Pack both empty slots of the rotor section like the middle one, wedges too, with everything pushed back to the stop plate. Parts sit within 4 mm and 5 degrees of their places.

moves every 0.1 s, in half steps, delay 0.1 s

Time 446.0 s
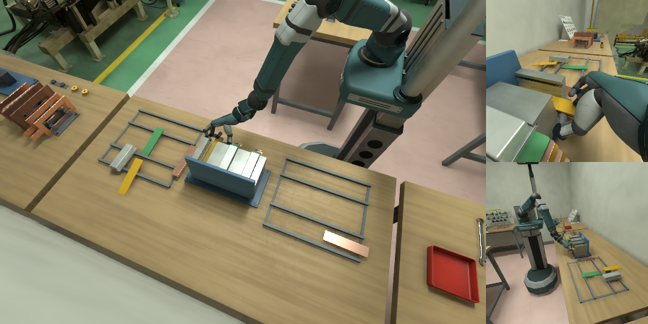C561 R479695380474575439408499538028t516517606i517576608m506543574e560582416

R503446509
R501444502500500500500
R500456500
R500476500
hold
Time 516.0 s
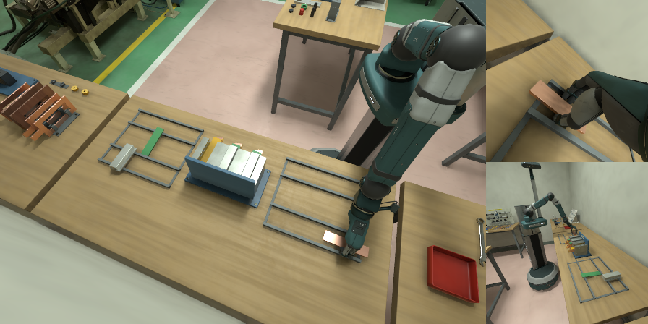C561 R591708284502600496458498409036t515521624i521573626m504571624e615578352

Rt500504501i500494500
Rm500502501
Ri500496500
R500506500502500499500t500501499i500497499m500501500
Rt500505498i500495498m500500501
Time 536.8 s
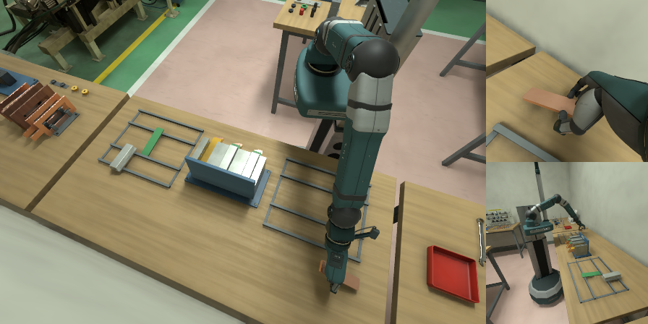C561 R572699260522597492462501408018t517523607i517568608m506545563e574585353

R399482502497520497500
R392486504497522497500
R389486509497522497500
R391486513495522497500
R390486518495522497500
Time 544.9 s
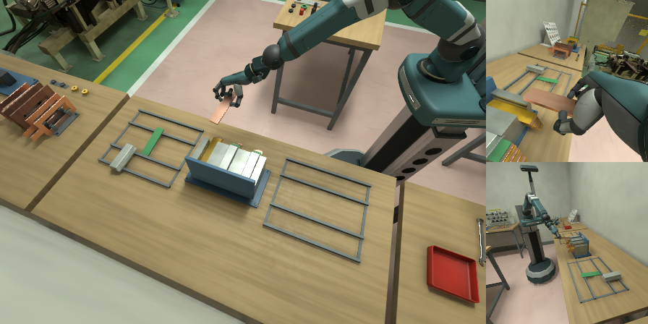C561 R492664401471586459412493548018t517523607i517568608m506545563e609577416

B486500501
B498500503
B513500513
B530501529
R496502495 B543501543
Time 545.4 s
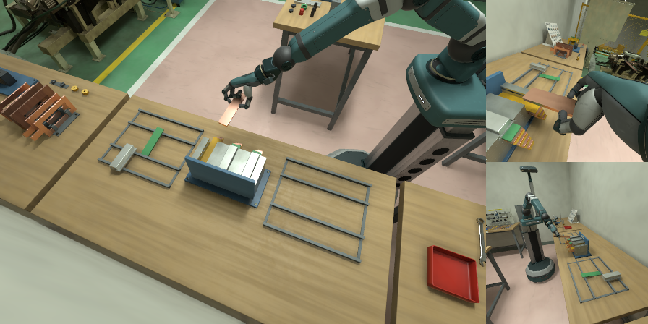C561 R497663397471586458412493546018t517523607i517568608m506545563e614577414

B549502547
B545501544
B532501532
B515500516
R506492504
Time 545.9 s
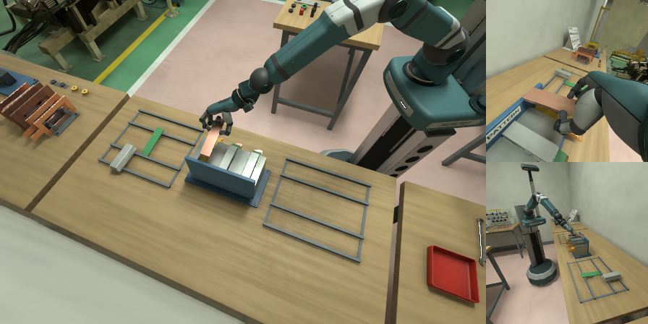C561 R480665367478586455406493533018t517523607i517569608m506545563e594577401

hold
hold
hold
hold
hold
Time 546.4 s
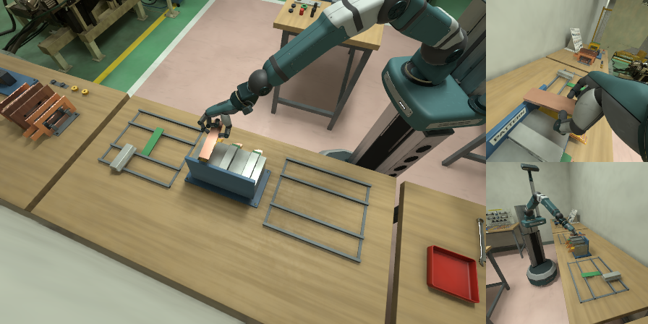C561 R480664366478586455406493532018t517523607i517569608m506545563e593577400

R498514520500502500500
R492536539500506500500
R490554554500508500500
R490558554500508500500
R495548542
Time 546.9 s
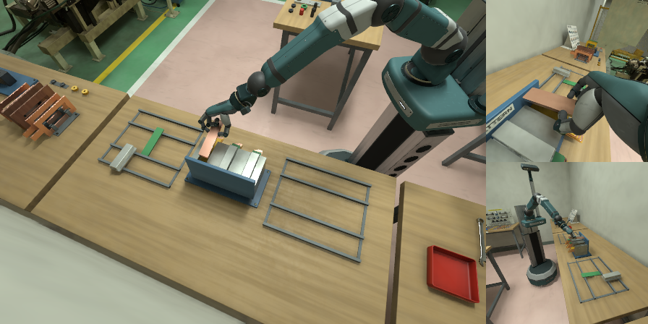C561 R479671372477587456407493535018t517523607i517569608m506545563e591580402

R497532522
R499514511
R502504506500500500500
hold
hold
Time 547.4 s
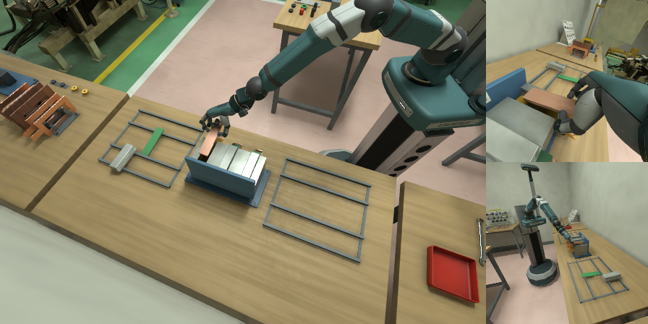C561 R478679378476587457408493538018t517523607i517569608m506545563e589585404

R500498500
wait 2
R502504499498502501500
R502510499497502503500
R504512499497502503500
R504506499
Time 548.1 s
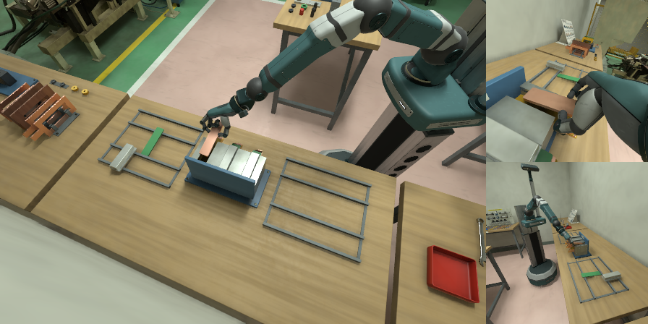C561 R478680378475586456408493538018t517523607i517569608m506545563e588585404

R504502499
R502502499502498499500
R502502499504496499500
R502500499503496497500
R502500499505496496500
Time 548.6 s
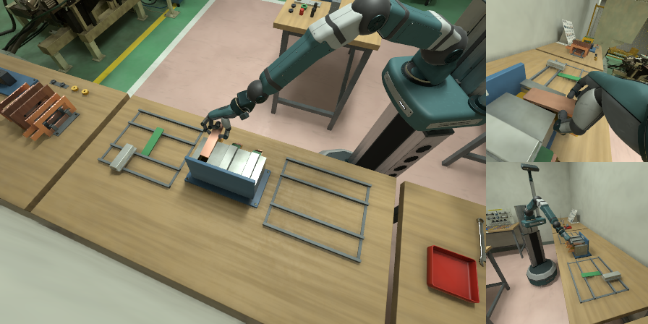C561 R478682378475587457408492537018t517523607i517569608m506545563e588586404

R502502499506496498500
R502508499502498499500
R502512499496502501500
R501516497494504502500
R501516497495504504500
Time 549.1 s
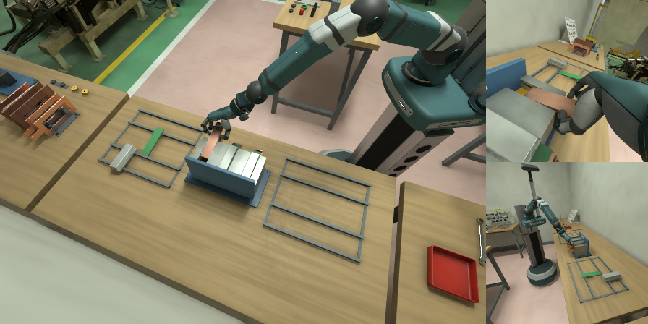C561 R478684378477588458407493536018t518524607i517569608m506545563e587588404

R502516499
R502516499498502501500
R502516499499500496500
R502516499500500494500
R501518502503500491500
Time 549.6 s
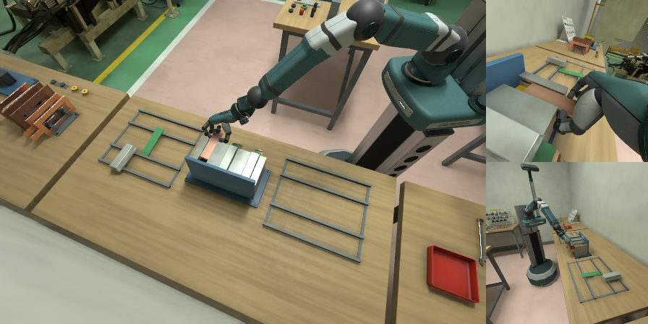C561 R478688378476587456408494538018t518524607i517569608m506545563e586591404

R499516503504500486500
R499510503
R499500503
hold
hold
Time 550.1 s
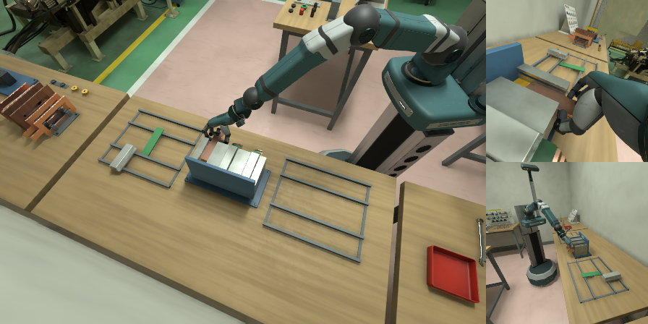C561 R478692378482589457407500538018t518524607i517569608m506545563e585594404

R501500502t500513495i502487494
Rt500505499i501495499
Rt500499500i500501500
Rt500496500i500503500
Rt499494501i499505500
Rt497491503i498512502m500499505
Rt498492502i498510502m500498507
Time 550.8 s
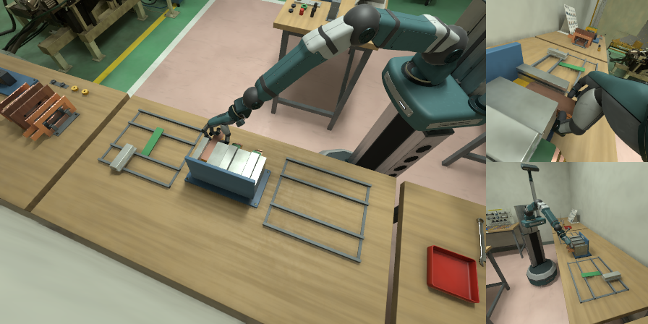C561 R478692378482589457407500538023t518520607i517572608m506545563e585594404

Rt499495501i499506501m500498508
Rt500499500m500500506
Ri500499500m500501504
hold
Rm500500502
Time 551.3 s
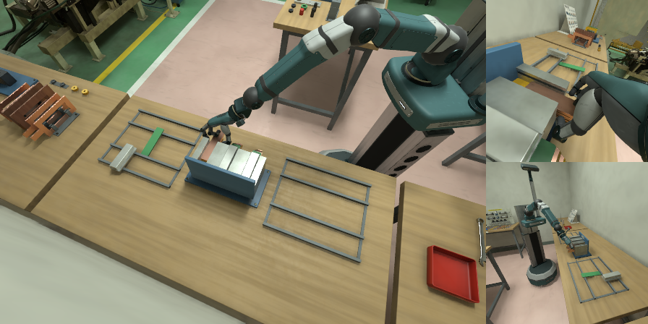C561 R478692378482589457407500538034t516513609i515581610m506543573e585594404

Rm500500501
hold
R501498504
R510500524500502500500
R520500546500506500500
R530500570500510500500
R529498581500512500500
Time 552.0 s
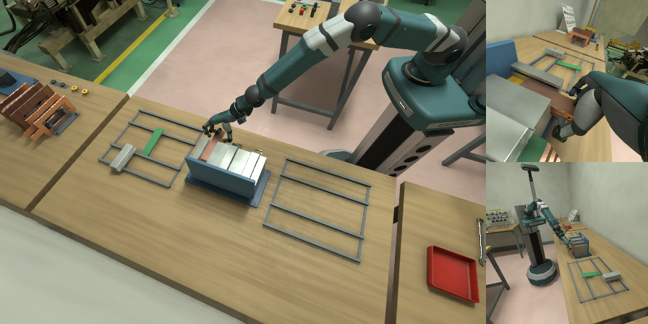C561 R480692383481589458408499540033t516513609i515580610m506543574e586592406

R499500574500512500500
R466502556499508498500
R457504516
R467500482500498500500
R477498463501494502500
